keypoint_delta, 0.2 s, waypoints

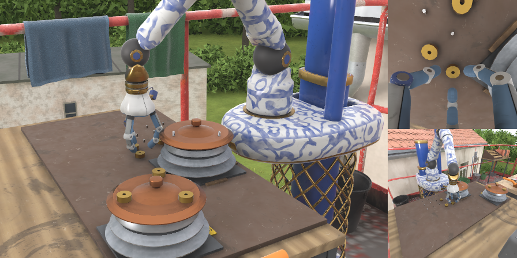R -148 507 1198, 0 100 0, 60 0 -80, 44, tips 0 -30 146, 26 15 146, -26 15 146. Base. Camera 1361, 0 36 93, 100 0 0

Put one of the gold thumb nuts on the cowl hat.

R501506499503500497497500504t500502499i497498500m502498499 B500500500
